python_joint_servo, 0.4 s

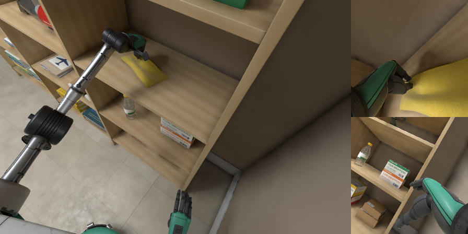R joints -10 20 -17 123 -59 -4 72, 478 -86 577, 64 33 -69, 69 16 71, 96, tips 15 -12 123, 21 106 124, 4 106 125, -13 107 122, -28 104 102. L joints 106 29 -38 49 29 -68 8, 837 382 905, 23 24 -94, -96 -11 -26, 0, tips 10 -42 124, 17 -50 125, 6 -45 63, -10 -43 56, -22 -42 50. Torso joints 59. Camera 357 -83 1385, 51 26 -82, 55 -83 8
right.servo_j([-0.180, 0.350, -0.298, 2.151, -1.021, -0.074, 1.262])
right.gripper.move(0.096)
right.move_thumb(0.015, -0.012, 0.123)
right.move_index(0.021, 0.106, 0.124)
right.move_middle(0.004, 0.106, 0.125)
right.move_ring(-0.013, 0.107, 0.122)
right.move_little(-0.028, 0.104, 0.102)
left.servo_j([1.847, 0.508, -0.665, 0.854, 0.498, -1.195, 0.142])
left.gripper.move(0.000)
left.move_thumb(0.010, -0.042, 0.124)
left.move_index(0.017, -0.050, 0.125)
left.move_middle(0.006, -0.045, 0.063)
left.move_ring(-0.010, -0.043, 0.056)
left.move_little(-0.022, -0.042, 0.050)
torso.move(0.059)

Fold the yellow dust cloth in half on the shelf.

left.servo_j([1.859, 0.493, -0.668, 0.822, 0.493, -1.180, 0.137])
left.gripper.move(0.009)
left.move_thumb(0.015, -0.024, 0.125)
left.move_index(0.016, -0.068, 0.126)
left.move_middle(0.006, -0.044, 0.070)
left.move_ring(-0.010, -0.041, 0.061)
left.move_little(-0.021, -0.040, 0.057)
